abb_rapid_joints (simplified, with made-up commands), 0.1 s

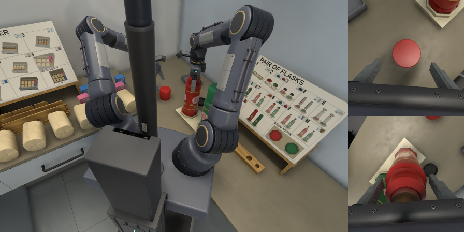R joints -27 34 -3 97 -19 59 120, 448 -60 228, 0 0 -100, 99 10 -1, 92. L joints 21 53 26 84 -20 48 -80, 545 151 104, 0 -43 -90, -100 -2 0, 99. Torso joints 569. Base. Camera -345 -141 819, 67 15 -73, 26 -96 4
T_ROB_R: MoveAbsJ [-27.1,34.1,-3.2,96.9,-19.3,59.2,119.8], v10, fine, tool0;
T_ROB_R: g_MoveTo 92.4;
T_ROB_L: MoveAbsJ [21.5,52.6,25.5,83.8,-20.1,48.4,-80.5], v10, fine, tool0;
T_ROB_L: g_MoveTo 99.5;
Set_torso [569.1];
Set_base [0.0,0.0,0.0];

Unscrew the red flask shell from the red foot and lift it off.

T_ROB_R: MoveAbsJ [-27.5,33.9,-3.6,97.2,-19.4,58.8,121.2], v20, fine, tool0;
T_ROB_R: g_MoveTo 66.4;
